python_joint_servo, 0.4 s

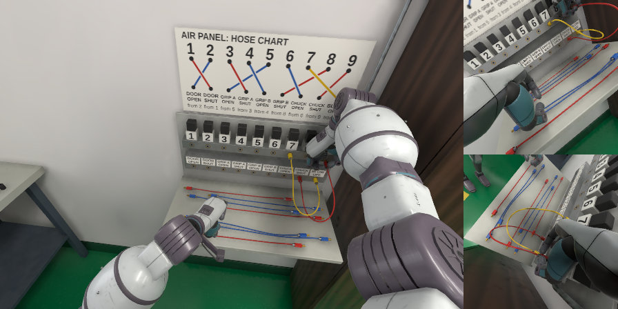R joints 97 10 -66 32 74 -88 -90, 950 -149 208, 29 -42 -86, -22 84 -49, 0, tips 24 45 134, 27 72 135, 9 56 78. L joints 22 12 -22 125 -14 -81 33, 636 113 72, 31 2 -95, -94 -16 -31, 3, tips 24 -42 133, 27 -75 136, 9 -55 92. Torso joints 537. Base. Camera 276 -102 708, 70 35 -63, 48 -88 4
right.servo_j([1.694, 0.171, -1.147, 0.558, 1.292, -1.529, -1.577])
right.gripper.move(0.000)
right.move_thumb(0.024, 0.045, 0.134)
right.move_index(0.027, 0.072, 0.135)
right.move_middle(0.009, 0.056, 0.078)
left.servo_j([0.390, 0.214, -0.386, 2.182, -0.242, -1.405, 0.584])
left.gripper.move(0.003)
left.move_thumb(0.024, -0.042, 0.133)
left.move_index(0.027, -0.075, 0.136)
left.move_middle(0.009, -0.055, 0.092)
torso.move(0.537)
base.move(0.000, 0.000, 0.000)

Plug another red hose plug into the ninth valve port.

right.servo_j([1.693, 0.170, -1.147, 0.556, 1.292, -1.528, -1.578])
right.move_thumb(0.025, 0.048, 0.132)
right.move_index(0.028, 0.067, 0.132)
right.move_middle(0.009, 0.056, 0.079)
left.servo_j([0.472, 0.218, -0.455, 2.140, -0.370, -1.744, 0.691])
left.move_thumb(0.024, -0.042, 0.134)
left.move_index(0.026, -0.075, 0.136)
left.move_middle(0.009, -0.055, 0.093)
